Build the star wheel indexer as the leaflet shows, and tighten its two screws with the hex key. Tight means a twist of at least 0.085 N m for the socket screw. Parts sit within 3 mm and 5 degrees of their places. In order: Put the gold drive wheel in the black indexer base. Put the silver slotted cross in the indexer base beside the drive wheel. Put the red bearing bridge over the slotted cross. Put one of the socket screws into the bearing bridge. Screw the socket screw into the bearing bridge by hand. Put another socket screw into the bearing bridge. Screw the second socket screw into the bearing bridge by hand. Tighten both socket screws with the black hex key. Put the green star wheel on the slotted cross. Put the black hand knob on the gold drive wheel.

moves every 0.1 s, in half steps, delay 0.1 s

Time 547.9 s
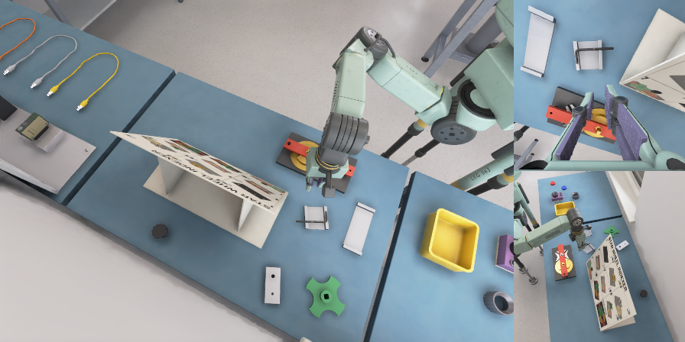C566 R542661305501600500400501502018e570624384

B500500539
B500500522
hold
hold
hold
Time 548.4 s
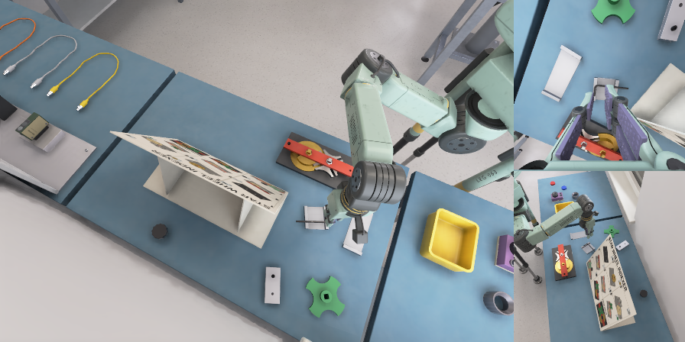C566 R549661289500600500400500492018e570624374

R500500500
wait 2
R500500497500496500500
R503500495500490500500
R502500493500484500500
R501500489500480500500
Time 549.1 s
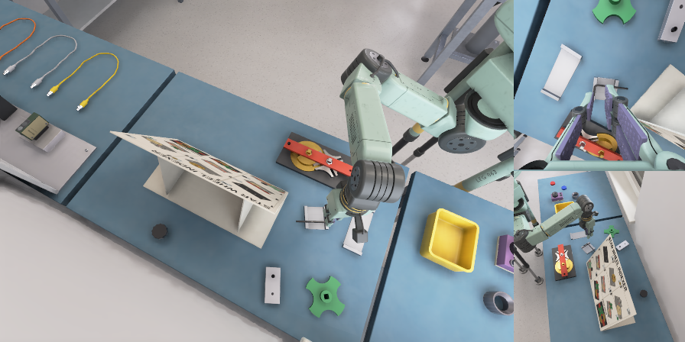C566 R549661289500600500401500487018e569624373

R498502486500476500500
R499502483500474500500
R496502483500472500500
R495502481500472500500
R492504481500472500500
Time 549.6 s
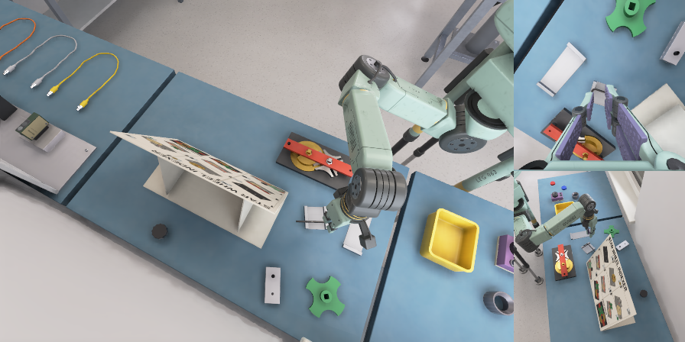C566 R549661285501600500407501464018e567626368

R491504479500472500500
R488504476498472501500
R487504475498474501500
R487504475500472500500
R487504475500472500500
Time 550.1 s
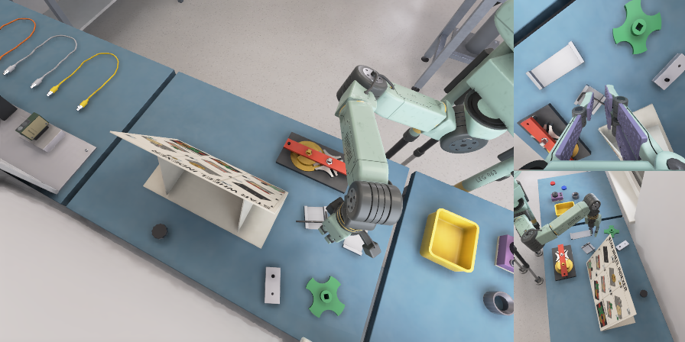C566 R546662278500600500419500442018e566628361

R485504473498472501500
R483504473500474503500
R481506471501472502500
R480508470500472500500e502494467
R480508470498472501500e505486472
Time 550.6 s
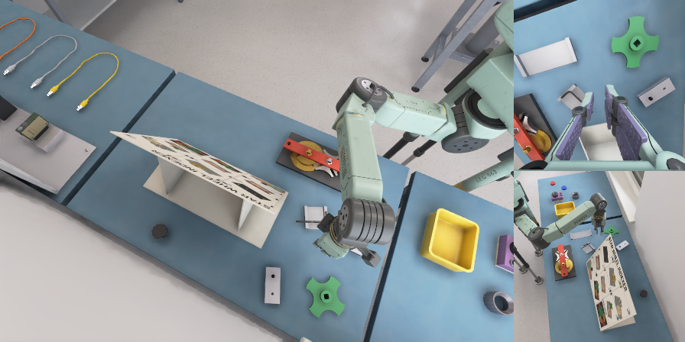C566 R541664270501600501439501421018e565629353

R478506471498472501500
R480506470498472501500
R477508470500474500500
R476508468500474500500
R474510469498474501500
